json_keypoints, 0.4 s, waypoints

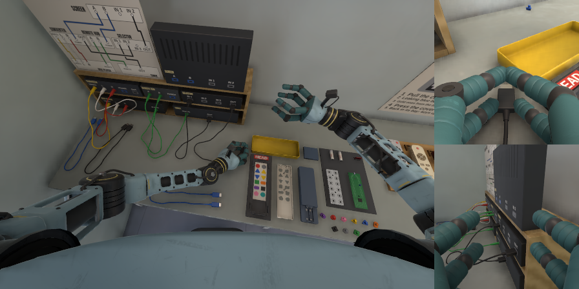R 530 -206 1069, 43 90 9, 90 -44 0, 49, tips 19 -33 131, 19 33 131, -19 33 131, -19 -33 131. L 477 -111 828, 66 -67 -32, -71 -70 0, 0, tips 19 4 130, 19 -6 130, -19 -15 130, -19 15 130. Base. Head 0 60. Camera 120 -2 1491, 49 0 -87, 0 -100 0
{"right": {"points": [477.9, -314.1, 1058.7, 498.8, -191.4, 1069.1, 561.1, -221.5, 1069.0], "thumb": [18.6, -32.9, 131.2], "index": [18.6, 32.5, 131.0], "middle": [-18.6, 32.7, 131.2], "ring": [-18.6, -32.6, 130.9]}, "left": {"points": [397.4, -30.6, 866.9, 469.9, -118.5, 828.0, 484.2, -104.4, 828.0], "thumb": [18.5, 4.0, 129.6], "index": [18.6, -5.8, 130.1], "middle": [-18.6, -15.1, 130.4], "ring": [-18.6, 14.6, 130.5]}, "base": [0.0, 0.0, 0.000], "head": [0.001, 1.052]}

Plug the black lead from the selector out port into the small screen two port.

{"right": {"points": [478.0, -313.8, 1058.8, 498.7, -191.0, 1069.1, 561.3, -221.3, 1069.0], "thumb": [18.6, -32.6, 131.2], "index": [18.6, 32.0, 131.0], "middle": [-18.6, 31.5, 131.3], "ring": [-18.6, -32.5, 130.9]}, "left": {"points": [395.7, -22.8, 911.1, 468.1, -110.9, 872.4, 482.5, -96.7, 872.3], "thumb": [18.5, -15.7, 117.3], "index": [18.6, 24.4, 108.8], "middle": [-18.6, 16.9, 111.1], "ring": [-18.6, -17.6, 111.1]}, "base": [-0.5, 0.4, 0.000]}
